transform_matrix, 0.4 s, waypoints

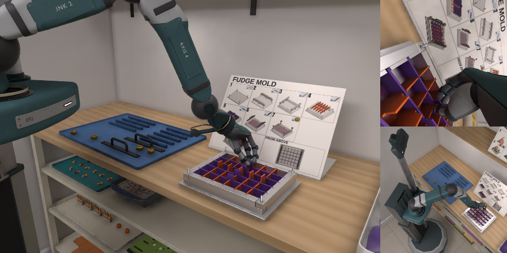R 608 320 907, 42 -19 -89, 48 88 4, 8, tips 14 35 124, 24 58 125, 6 59 125. Base. Camera 622 -537 1309, -22 92 -33, 97 23 0
matrix: -0.771 0.475 0.423 0.608 0.437 0.879 -0.190 0.320 -0.462 0.039 -0.886 0.907; gripper: 0.008; thumb: 0.014 0.035 0.124; index: 0.024 0.058 0.125; middle: 0.006 0.059 0.125
base: 0.000 0.000 0.000

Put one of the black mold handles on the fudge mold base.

matrix: -0.770 0.476 0.424 0.608 0.438 0.878 -0.192 0.320 -0.464 0.038 -0.885 0.942; gripper: 0.009; thumb: 0.015 0.034 0.124; index: 0.024 0.059 0.125
